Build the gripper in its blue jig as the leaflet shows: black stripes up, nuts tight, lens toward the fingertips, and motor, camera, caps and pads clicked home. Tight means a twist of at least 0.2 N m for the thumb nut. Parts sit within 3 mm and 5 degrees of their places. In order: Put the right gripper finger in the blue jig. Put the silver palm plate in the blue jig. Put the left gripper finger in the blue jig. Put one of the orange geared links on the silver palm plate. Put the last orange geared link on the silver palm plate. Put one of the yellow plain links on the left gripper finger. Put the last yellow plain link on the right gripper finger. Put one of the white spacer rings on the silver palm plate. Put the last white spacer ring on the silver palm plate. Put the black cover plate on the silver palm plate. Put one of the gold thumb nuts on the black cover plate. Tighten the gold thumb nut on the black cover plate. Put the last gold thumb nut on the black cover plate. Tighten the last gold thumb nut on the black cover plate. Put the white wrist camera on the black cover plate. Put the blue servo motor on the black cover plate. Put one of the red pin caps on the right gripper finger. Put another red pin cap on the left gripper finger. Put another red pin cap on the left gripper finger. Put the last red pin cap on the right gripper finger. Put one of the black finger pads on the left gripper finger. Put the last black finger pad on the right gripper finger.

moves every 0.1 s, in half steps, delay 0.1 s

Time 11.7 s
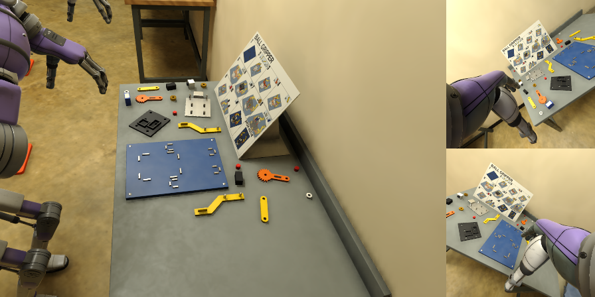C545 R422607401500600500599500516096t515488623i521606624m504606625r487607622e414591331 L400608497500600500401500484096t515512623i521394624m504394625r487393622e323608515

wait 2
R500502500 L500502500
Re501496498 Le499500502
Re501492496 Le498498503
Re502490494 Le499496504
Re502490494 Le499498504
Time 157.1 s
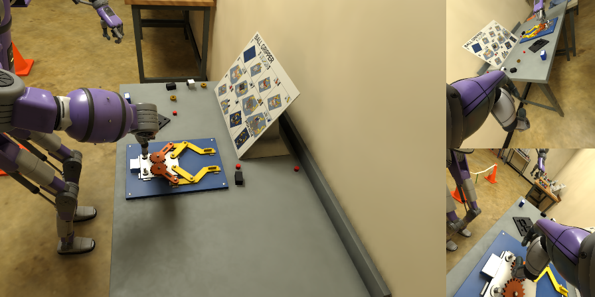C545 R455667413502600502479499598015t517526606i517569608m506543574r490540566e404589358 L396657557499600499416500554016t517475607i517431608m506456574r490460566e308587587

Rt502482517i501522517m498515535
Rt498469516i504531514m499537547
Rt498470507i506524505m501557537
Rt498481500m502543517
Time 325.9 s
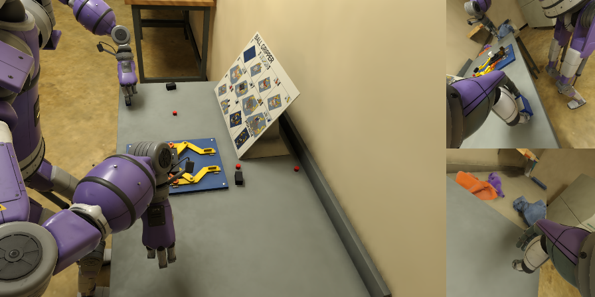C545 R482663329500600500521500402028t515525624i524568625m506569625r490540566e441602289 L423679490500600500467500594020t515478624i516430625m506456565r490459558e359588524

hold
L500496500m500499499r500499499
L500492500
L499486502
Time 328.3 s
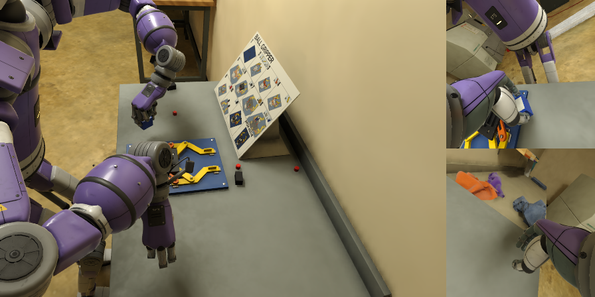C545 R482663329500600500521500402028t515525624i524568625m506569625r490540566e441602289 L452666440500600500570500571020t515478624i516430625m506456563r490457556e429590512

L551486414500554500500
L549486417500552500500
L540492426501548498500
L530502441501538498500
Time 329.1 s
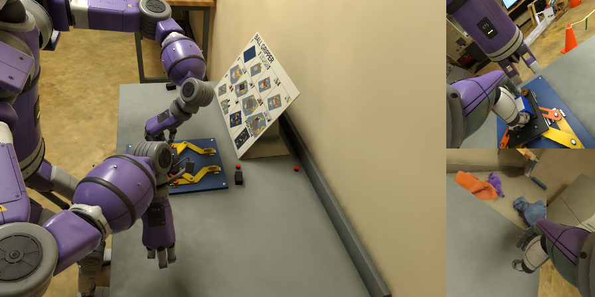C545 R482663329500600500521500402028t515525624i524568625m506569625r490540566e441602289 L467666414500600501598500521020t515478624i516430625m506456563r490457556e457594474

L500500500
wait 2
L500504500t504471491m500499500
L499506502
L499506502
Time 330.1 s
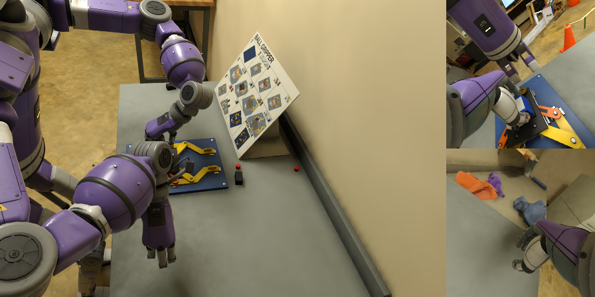C545 R482663328500600500521500402028t515525624i524568625m506569625r490540566e441602289 L467667414500600501598500521021t516478624i515430625m506455563r490457556e457595474

L500506500
hold
hold
hold
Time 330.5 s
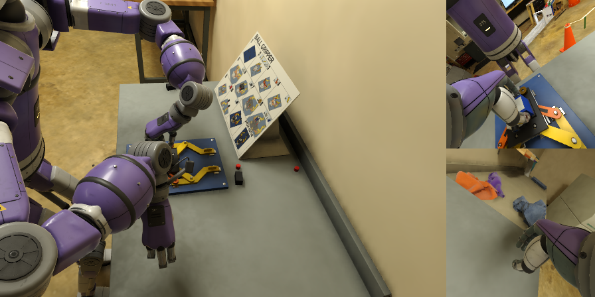C545 R482663328500600500521500402028t515525624i524568625m506569625r490540566e441602289 L467668414500600501598499521021t516478624i515430625m506455563r490457556e457595474

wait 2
L499504502
L498502503
L499500502
L501502498
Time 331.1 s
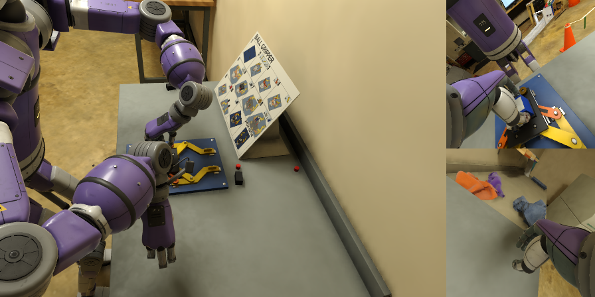C545 R482663328500600500521500402028t515525624i524568625m506569625r490540566e441602289 L467667414500600501598499521021t516478624i515430625m506455563r490457556e457595474

L502502497
L503502499
L503502502
hold
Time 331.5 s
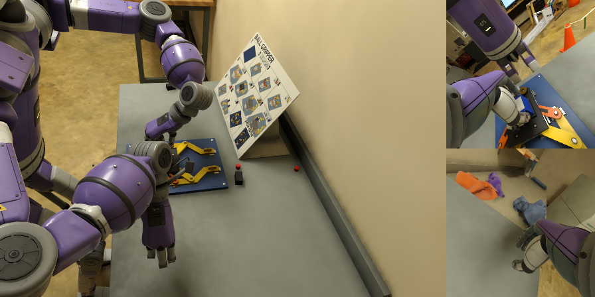C545 R482663329500600500521500402028t515525624i524568625m506569625r490540566e441602289 L467668414500600501598500521021t516478624i515430625m506455563r490457556e457595473

L502502504t502472491
L501502503
L500502500
hold
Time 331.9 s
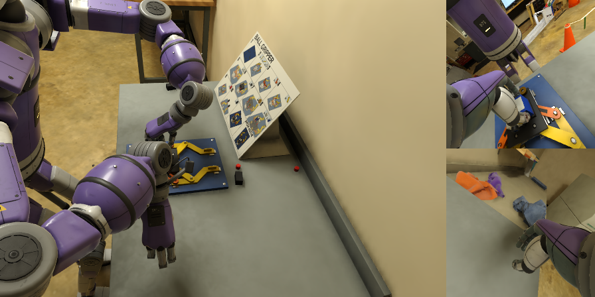C545 R482663328500600500521500402028t515525624i524568625m506569625r490540566e441602289 L467668414500600501598500521021t516478624i515430625m506455563r490457556e457595474

L500504500
L503506499
hold
hold
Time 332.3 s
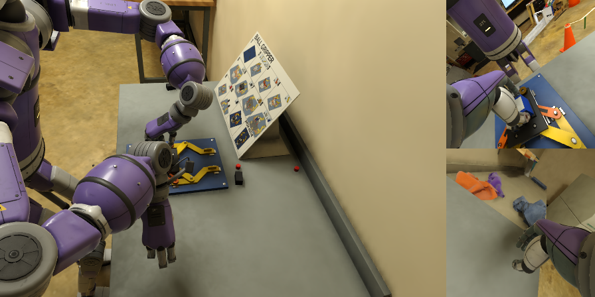C545 R482663328500600500521500402028t515525624i524568625m506569625r490540566e441602289 L467668414500600501598500521021t516478624i515429625m506455563r490457556e457595474

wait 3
L502500501
L502494501
L502492501
L500494500
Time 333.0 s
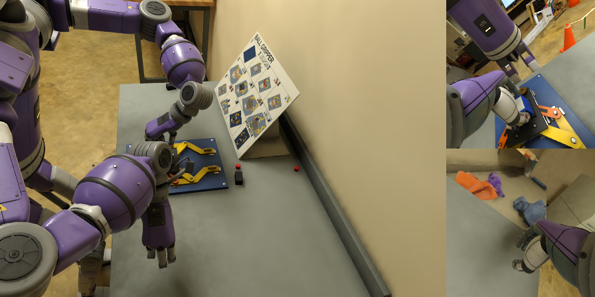C545 R482663329500600500521500402028t515525624i524568625m506569625r490540566e441602289 L467667414500600501598499521021t516478624i515429625m506455563r490457556e457595474

hold
hold
hold
Lt501472491
hold
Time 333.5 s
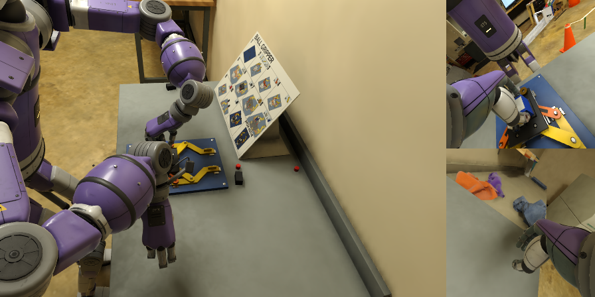C545 R482663328500600500521500402028t515525624i524568625m506569625r490540566e441602289 L467666414500600501598499521021t516478624i515429625m506455563r490457556e457595474

hold
L501498498497502501500
L499500497496504499500
L500502500
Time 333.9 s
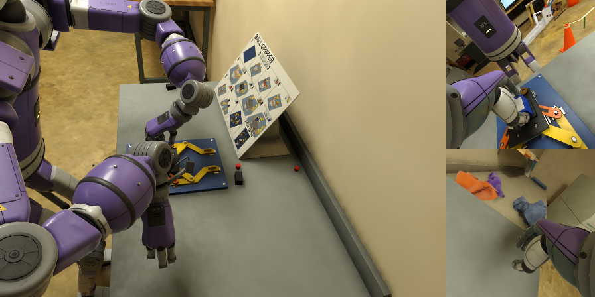C545 R482663328500600500521500402028t515525624i524568625m506569625r490540566e441602289 L467666414500600499598500520021t515478624i515430625m506455563r490457556e457595474

L500504500
hold
L499502497
L501502498
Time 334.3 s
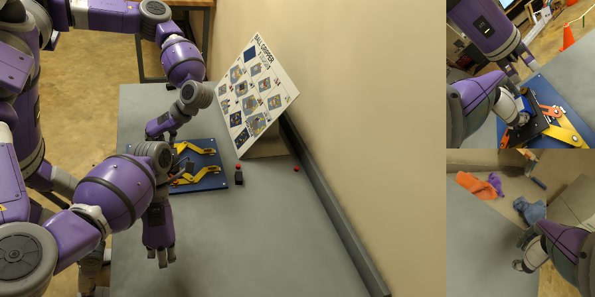C545 R482663328500600500521500402028t515525624i524568625m506569625r490540566e441602289 L467667414501600499598500519021t515478624i515430625m506455563r490457556e457595474

hold
L501502503
L502500504
L501500503
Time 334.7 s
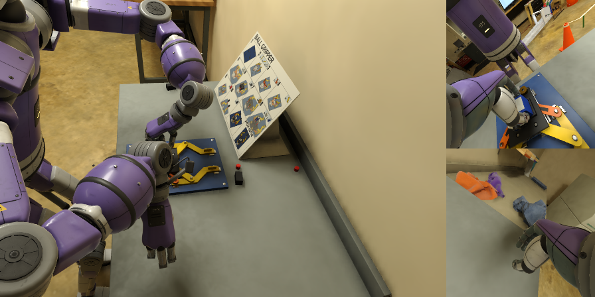C545 R482663328500600500521500402028t515525624i524568625m506569625r490540566e441602289 L467667414501600499598500519021t514478624i515430625m506455563r490457556e457595474

L498502503e499494502
L497502501e500494500
L498502499
L497502498
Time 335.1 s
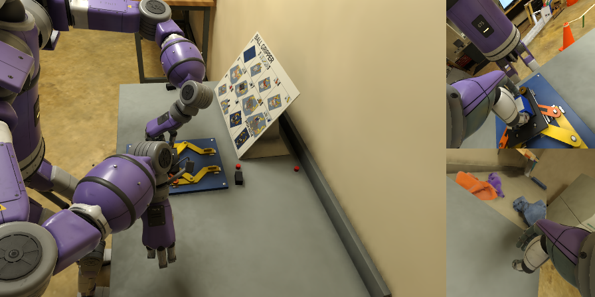C545 R482663328500600500521500402028t515525624i524568625m506569625r490540566e441602289 L467668414501600499598499519021t514478624i515430625m506455563r490457556e457595474

L498502496
L501504498
L503504499
hold
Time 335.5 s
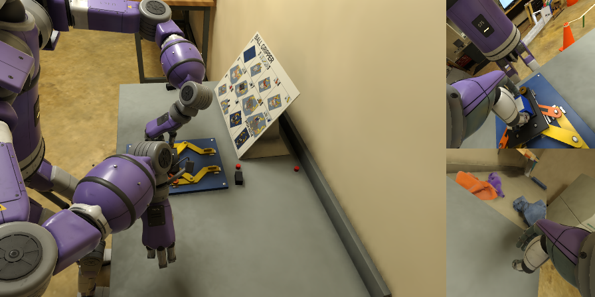C545 R482663329500600500521500402028t515525624i524568625m506569625r490540566e441602289 L467668414501600499598500519021t515478624i515429625m506455563r490457556e457595474

L503504499
hold
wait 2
L502504501
L502508501t503472492
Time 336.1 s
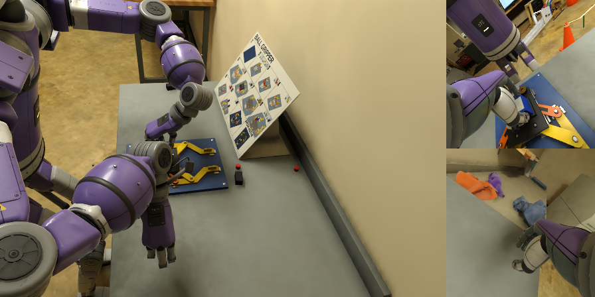C545 R482663328500600500521500402028t515525624i524568625m506569625r490540566e441602289 L467668414500600499598500519021t515478624i515429625m506455563r490457556e457595473

L503510499
L503510499
L500510500
L500510500
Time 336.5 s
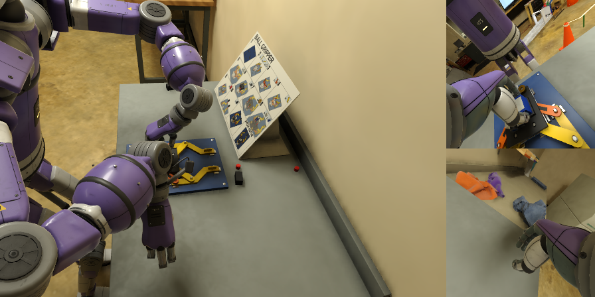C545 R482663328500600500521500402028t515525624i524568625m506569625r490540566e441602289 L467670414500600499598500519021t515478624i515429625m506455563r490457556e457596473

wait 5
L503506499
L503502499
L501498498
L501496498
L501496498
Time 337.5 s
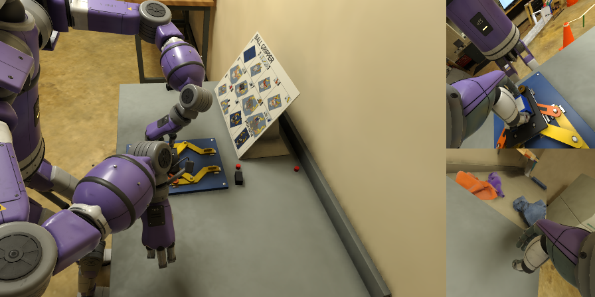C545 R482663329500600500521500402028t515525624i524568625m506569625r490540566e441602289 L467670414500600499598500519021t516478624i516429625m506455563r490457556e457596473

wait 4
L501500498t501485497i502515497
L503504499t500501500i500501500
L503504499i500499500
Lt500502500i500499500
L500500500t500502500i500499500
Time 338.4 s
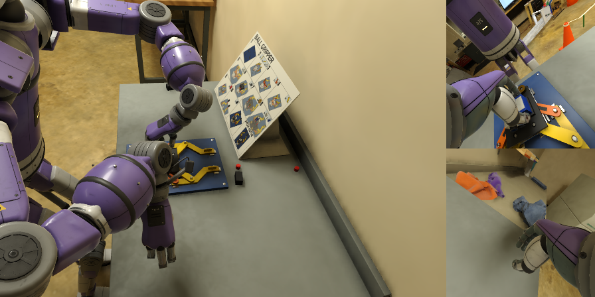C545 R482663328500600500521500402028t515525624i524568625m506569625r490540566e441602289 L467670414501600499598500519024t516479624i516427625m506455563r490457556e457596473

L500496500t500503500i500499500
L500480500t500508500i500492500m500501504r500501504
L499464502i500490500m500502507r500501505
L499452502t499505500i499494500m500502507r500501505
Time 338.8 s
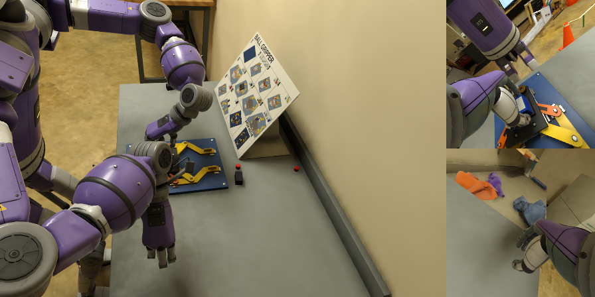C545 R482663328500600500521500402028t515525624i524568625m506569625r490540566e441602289 L467667414501600499598499519031t516485624i516422626m506455565r490458558e457594474

L499452502i499499500m500500506r500501505
L500470500m500500505r500501505
L500490500i500501500
hold
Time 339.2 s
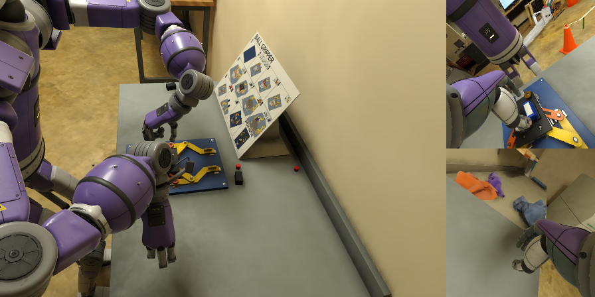C545 R482663328500600500521500402028t515525624i524568625m506569625r490540566e441602289 L467659414501600499598499519035t515488624i515418626m506457573r490459565e457590475

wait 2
Lt500501500i501499500m500500501
Lt500506501i502493501m500499512
Lt500514501i505484501m499490532
Lt500520499i505482499m499462546
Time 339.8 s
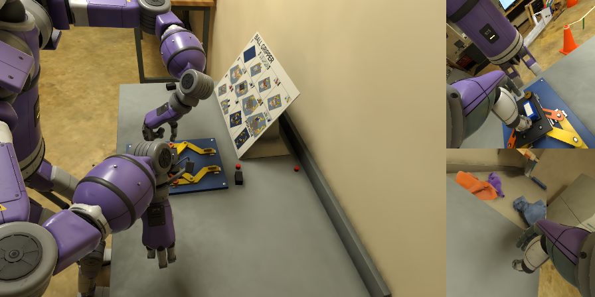C545 R482663328500600500521500402028t515525624i524568625m506569625r490540566e441602289 L467659414501600499598500519041t515492625i516414626m506457582r490459566e457590475

Lt500518498i506484498m500441537
Li505491498m501455518
Li503495499m501474502
Lm501489500
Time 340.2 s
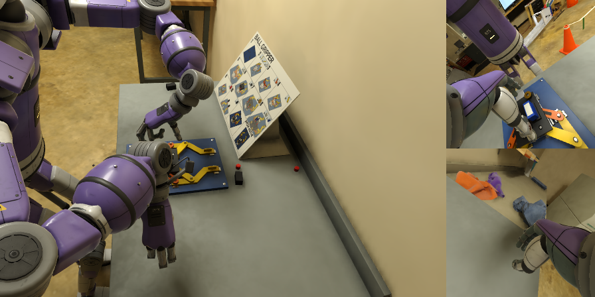C545 R482663328500600500521500402028t515525624i524568625m506569625r490540566e441602289 L467659414501600499598500519096t515512623i523394624m506402626r490459566e457590475

hold
Lm500496500
hold
Le498512503
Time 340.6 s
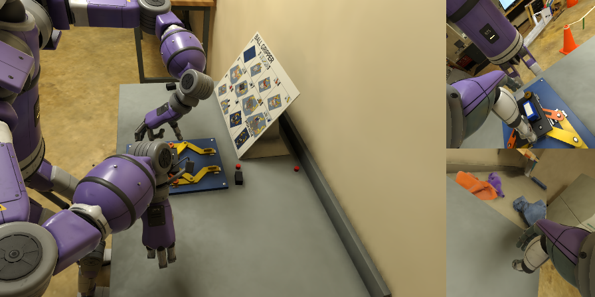C545 R482663328500600500521500402028t515525624i524568625m506569625r490540566e441602289 L467659414501600499598500519096t515512623i524394624m506394625r490459566e457590475

Le493538507
L500500500e489558509
L500500500e487564505
L500500500500500500500e486566500
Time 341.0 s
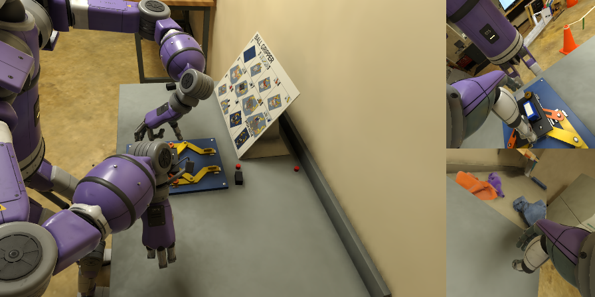C545 R482664329500600500521500402028t515525624i524568625m506569625r490540566e441602289 L467659414501600499598500519096t515512623i524394624m506394625r490459566e455601477

Le484564494
Le482564488
Lt500493502i500502501m500502500e480558487
L501494510500490500500t500488501i500508501m500508500
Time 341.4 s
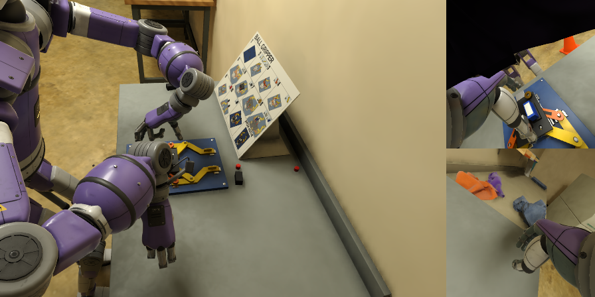C545 R482663328500600500521500402028t515525624i524568625m506569625r490540566e441602289 L467659414500600498598500519096t515512623i524394624m506394625r490459566e452612476

L501490520500478500500t500485501i500511501m500512500
L504494534500460500500t500489500i500512500m500512500
L503504546502444501500t500489500i500511500m500512500
L501510556502434501500t500488500i500511500m500512500
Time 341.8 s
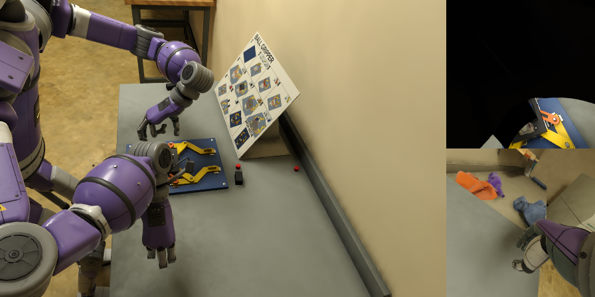C545 R482663328500600500521500402028t515525624i524568625m506569625r490540566e441602289 L467658420501600499591500541074t515496624i524408625m506407625r490459566e445616485

L500512560500428500500t500487500i500512500m500512500
L500514565497424501500t500489500i500511500m500512500
L501514566499424502500t500491500i500512500m500512500
L502514564500424500500t500491500i500512500m500512500
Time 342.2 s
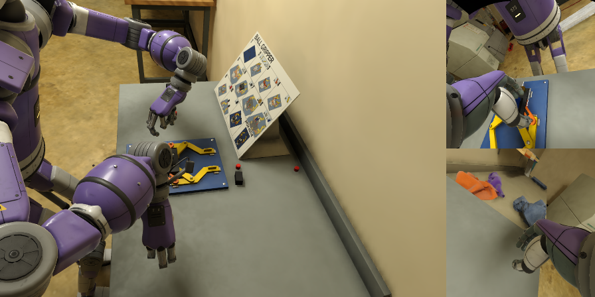C545 R482663328500600500521500402028t515525624i524568625m506569625r490540566e441602289 L467660431501600499561500579048t515483625i524420625m506420625r490459566e433618499

L502514562500424500500t501496499i500503499m500502499
L502514564499424502500t500501500i500502500m500501500
L504516565499426502500t500498500i500502500m500503500
L504516565500424500500t501491498i500506499m500506499r500500499
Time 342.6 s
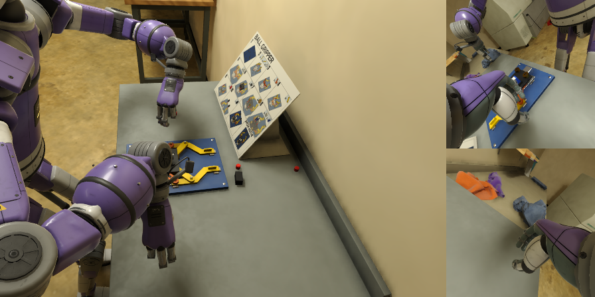C545 R482663328500600500521500402028t515525624i524568625m506569625r490540566e441602289 L468663445500600500508500600033t515477624i524429625m506428625r490459566e415616514

L504514565500424500500t500499500i500501500m500501500r500500501
L504512565500424500500t500496500i500502500m500501500r500501500
L504512563500426500500t500491498i499505499m500505499r500500498
L501508544498446499500t500499500i500501500m500501500r500501500
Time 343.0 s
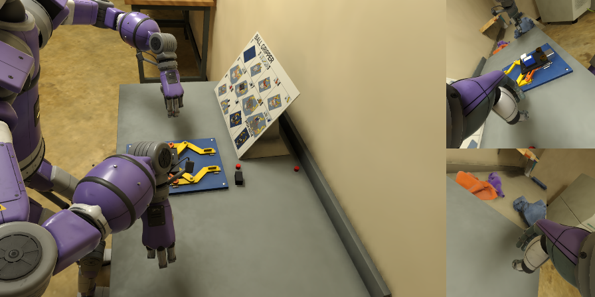C545 R482663329500600500521500402028t515525624i524568625m506569625r490540566e441602289 L469666460500600500451500587026t515473624i524432625m506431625r490460566e398611522

L502504523498472499500t500504501i500498501r500500501
L502504516500482500500
L502502511500486500500
L503502507500486500500e484532492
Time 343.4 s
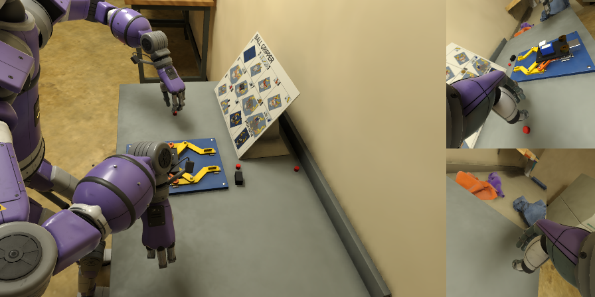C545 R482663328500600500521500402028t515525624i524568625m506569625r490540566e441602289 L469668467500600499428501569025t515473624i523433626m506433625r490460566e391607524

L503502509500484500500e471570478
L500504514502484501500e465586467
L500504517503484499500e468578462
L500504517500482500500e474568463
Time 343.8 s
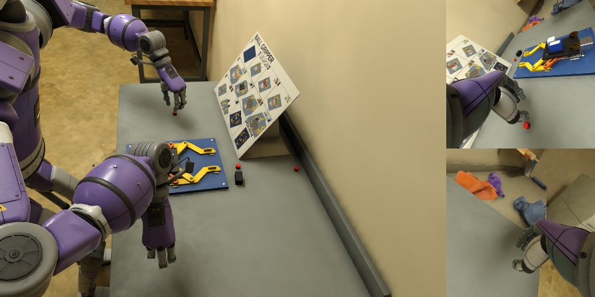C545 R482663329500600500521500402028t515525624i524568625m506569625r490540566e441602289 L469668469500600499421501561026t515474625i523432626m506432625r490460566e386619520

L504508522500474500500e474592439
L505512535503462499500e474618403
L501518534502460501500e478600403
L500524522502472501500e488556436
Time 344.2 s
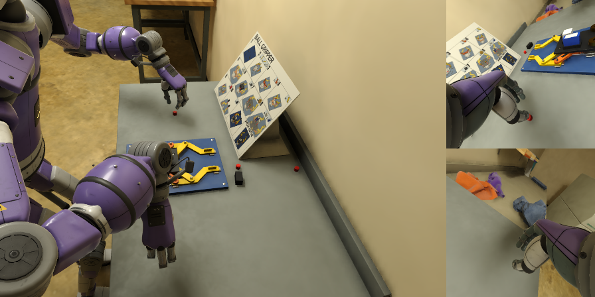C545 R482663329500600500521500402028t515525624i524568625m506569625r490540566e441602289 L470670475501600499410501543026t515474625i523432626m506432625r490460566e379639506

L503516509502486501500e497526469
L503508502
hold
hold
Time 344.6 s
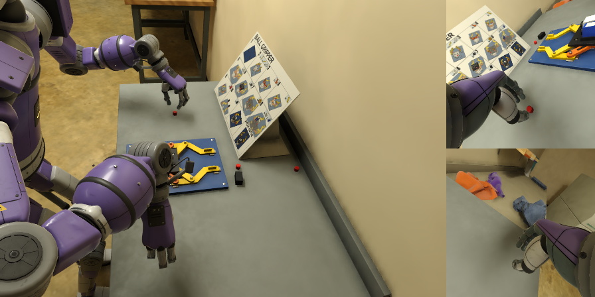C545 R482663328500600500521500402028t515525624i524568625m506569625r490540566e441602289 L470673478500600499405500530026t515474625i523432626m506432625r490460566e378647497

hold
hold
L499514497501500498500e496514481
L501530496e494526462
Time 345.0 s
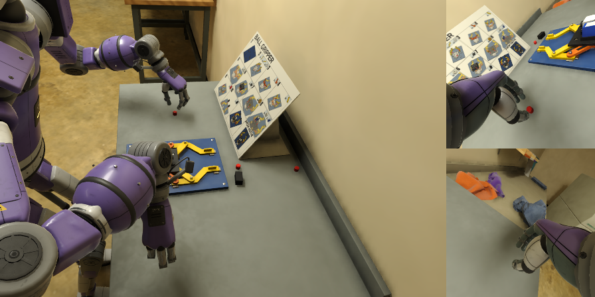C545 R482663329500600500521500402028t515525624i524568625m506569625r490540566e441602289 L470673478500600499405500530026t515474625i523432626m506432625r490460566e378647497

L501534496e495526461
L500530500e496518471
L500522500e497514476
L500514500e500512478
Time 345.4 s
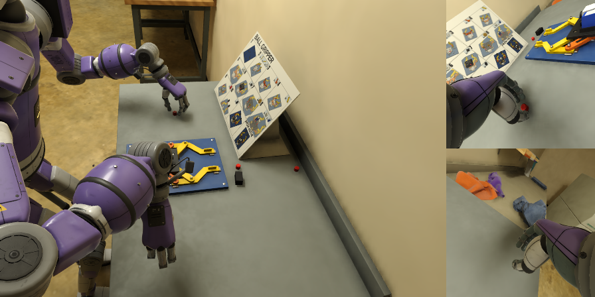C545 R482663328500600500521500402028t515525624i524568625m506569625r490540566e441602289 L470681478501600499405501530026t515474625i523432626m506432625r490460566e377652489

L498508499e501510481
L498506499e502510482
Le502506489
hold
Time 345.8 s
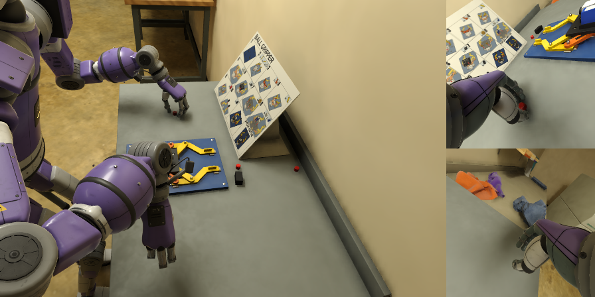C545 R482663328500600500521500402028t515525624i524568625m506569625r490540566e441602289 L470682477501600500405501530026t515474625i523432626m506432625r490460566e377655485

hold
Lt500494500i500507500m500504501
hold
Lt500494499i500507499m500505500
Lt500495500i500507500m500506500
